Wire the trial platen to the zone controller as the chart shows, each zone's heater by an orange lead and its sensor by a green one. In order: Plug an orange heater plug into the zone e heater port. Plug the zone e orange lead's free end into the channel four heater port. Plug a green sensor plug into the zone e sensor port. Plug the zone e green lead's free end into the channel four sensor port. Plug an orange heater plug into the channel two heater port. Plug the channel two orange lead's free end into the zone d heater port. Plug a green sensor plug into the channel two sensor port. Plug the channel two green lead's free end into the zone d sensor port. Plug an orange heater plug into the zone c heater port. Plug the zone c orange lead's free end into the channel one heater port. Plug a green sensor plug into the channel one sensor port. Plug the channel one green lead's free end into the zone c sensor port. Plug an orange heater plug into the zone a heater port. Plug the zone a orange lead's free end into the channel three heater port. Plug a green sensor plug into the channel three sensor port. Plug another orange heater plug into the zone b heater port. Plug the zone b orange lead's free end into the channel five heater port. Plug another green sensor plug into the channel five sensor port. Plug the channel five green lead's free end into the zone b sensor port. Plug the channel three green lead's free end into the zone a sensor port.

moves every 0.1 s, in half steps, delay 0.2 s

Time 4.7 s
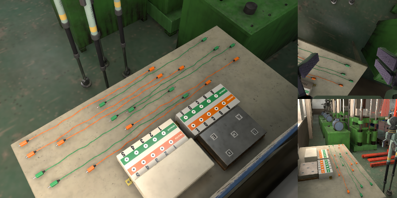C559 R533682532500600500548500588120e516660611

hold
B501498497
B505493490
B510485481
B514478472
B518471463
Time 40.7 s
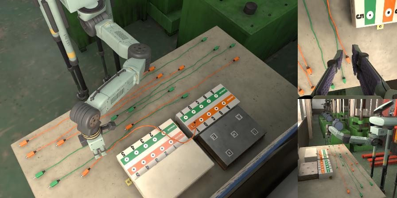C559 R450721325499599489551491415021e489683410

R455530463496472515500
R463530470495476513500
R477526480497484509500
R488522489
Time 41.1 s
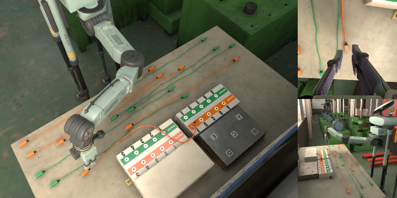C559 R440726317489599487570498429021e482688405

R498514497498498501500
hold
hold
hold
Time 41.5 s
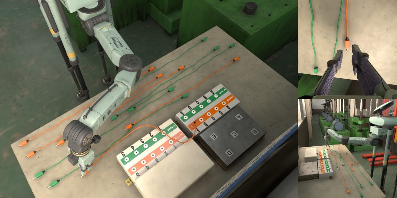C559 R436731314486598485575500434021e481691404

hold
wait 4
R500508500
R498516501
R499532503
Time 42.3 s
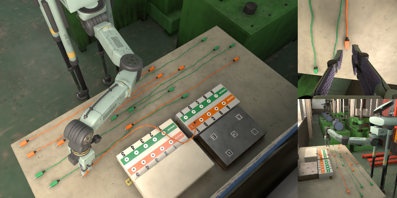C559 R437731314486598484575500434021e481691404

R499544503500502500500e509518503
R501552502
R498550501
R498538501
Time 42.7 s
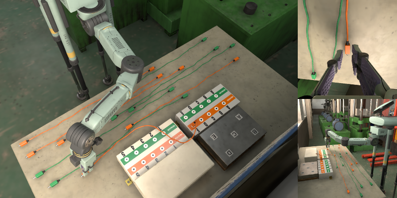C559 R436738314486598485575500433021e482694404

R500522500
hold
R500504500
hold
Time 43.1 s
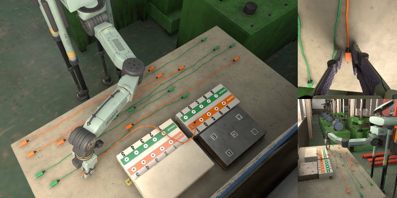C559 R436745315486598485574500433021e483698405

hold
hold
R501502497
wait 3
R500502500500500500479
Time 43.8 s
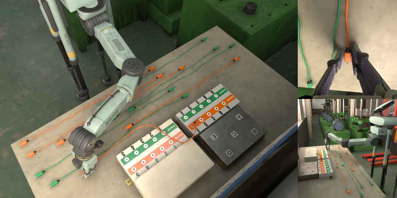C559 R436746314486598485574500433021e483699405

hold
hold
hold
hold
hold
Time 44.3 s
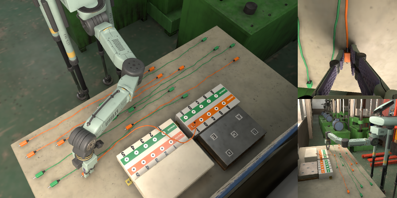C559 R436746314486598485575500433014e483699405

hold
hold
hold
hold
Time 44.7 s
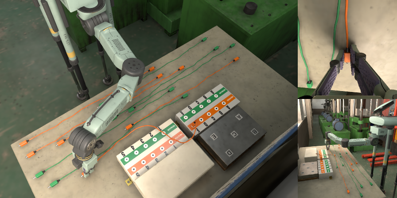C559 R436746314486598485574500433013e483699405

R500492500
R501480502
R507460503500502500500
R513444505501506497500
R520434508502516492500e496454498
R524434510504526485500e491448497
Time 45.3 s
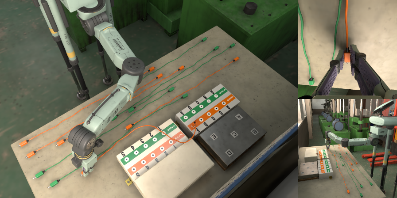C559 R437742315486598485574500433013e483697405

R527444511505532482500e488454496
R528458510505534482500e492464498
R529470511502534482500
R527476511499532481500
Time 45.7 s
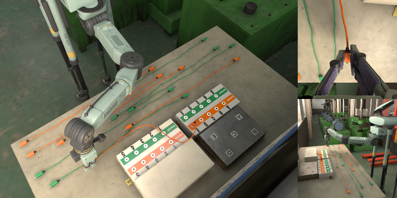C559 R442728317493599488562495422013e482687405

R526478509498532479500
R527480508498532479500
R529482507497530478500
R527482508495530479500
